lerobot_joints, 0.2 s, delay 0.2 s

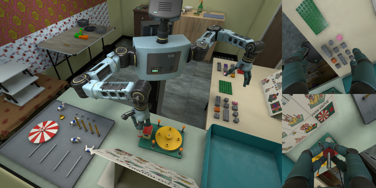R joints 80 51 -69 115 89 -105 -140, 424 -185 971, 0 -1 -100, -92 -38 1, 0, tips 19 -6 130, 19 7 130, -19 8 130, -19 -10 130. L joints 84 142 -76 131 -79 95 13, 169 505 977, 0 -1 -100, 92 39 0, 112, tips 19 66 131, 19 -66 131, -19 -66 131, -19 66 131. Torso joints 653. Base. Camera 838 -254 1575, -72 12 -69, 16 99 1
{"right_j1.pos": 79.5, "right_j2.pos": 50.7, "right_j3.pos": -68.8, "right_j4.pos": 114.6, "right_j5.pos": 89.1, "right_j6.pos": -105.1, "right_j7.pos": -140.0, "right_grip.pos": 0, "right_thumb_x.pos": 19.4, "right_thumb_y.pos": -5.6, "right_thumb_z.pos": 129.7, "right_index_x.pos": 18.6, "right_index_y.pos": 6.7, "right_index_z.pos": 129.5, "right_middle_x.pos": -18.6, "right_middle_y.pos": 8.3, "right_middle_z.pos": 130.4, "right_ring_x.pos": -18.6, "right_ring_y.pos": -9.6, "right_ring_z.pos": 130.1, "left_j1.pos": 84.5, "left_j2.pos": 141.7, "left_j3.pos": -76.2, "left_j4.pos": 131.1, "left_j5.pos": -79.5, "left_j6.pos": 94.8, "left_j7.pos": 13.5, "left_grip.pos": 100, "left_thumb_x.pos": 18.6, "left_thumb_y.pos": 66.0, "left_thumb_z.pos": 131.1, "left_index_x.pos": 18.6, "left_index_y.pos": -66.1, "left_index_z.pos": 131.0, "left_middle_x.pos": -18.6, "left_middle_y.pos": -66.1, "left_middle_z.pos": 131.0, "left_ring_x.pos": -18.6, "left_ring_y.pos": 66.1, "left_ring_z.pos": 131.0, "t1.pos": 652.7, "forward.pos": 0.0, "left.pos": 0.0, "turn_left.pos": 0.0}

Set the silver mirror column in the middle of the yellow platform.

{"right_j1.pos": 86.6, "right_j2.pos": 26.3, "right_j3.pos": -77.7, "right_j4.pos": 102.2, "right_j5.pos": 89.3, "right_j6.pos": -101.3, "right_j7.pos": -152.1, "right_grip.pos": 0, "right_thumb_x.pos": 18.5, "right_thumb_y.pos": 1.3, "right_thumb_z.pos": 126.6, "right_index_x.pos": 18.6, "right_index_y.pos": -5.7, "right_index_z.pos": 123.2, "right_middle_x.pos": -18.6, "right_middle_y.pos": -6.2, "right_middle_z.pos": 123.3, "right_ring_x.pos": -18.6, "right_ring_y.pos": 4.5, "right_ring_z.pos": 123.5, "left_j1.pos": 84.5, "left_j2.pos": 141.8, "left_j3.pos": -76.3, "left_j4.pos": 131.1, "left_j5.pos": -79.5, "left_j6.pos": 94.6, "left_j7.pos": 13.3, "left_grip.pos": 100, "left_thumb_x.pos": 18.6, "left_thumb_y.pos": 66.1, "left_thumb_z.pos": 131.0, "left_index_x.pos": 18.6, "left_index_y.pos": -66.1, "left_index_z.pos": 131.0, "left_middle_x.pos": -18.6, "left_middle_y.pos": -66.1, "left_middle_z.pos": 131.0, "left_ring_x.pos": -18.6, "left_ring_y.pos": 66.1, "left_ring_z.pos": 131.0, "t1.pos": 653.3, "forward.pos": -0.1, "left.pos": -0.2, "turn_left.pos": 0.0}
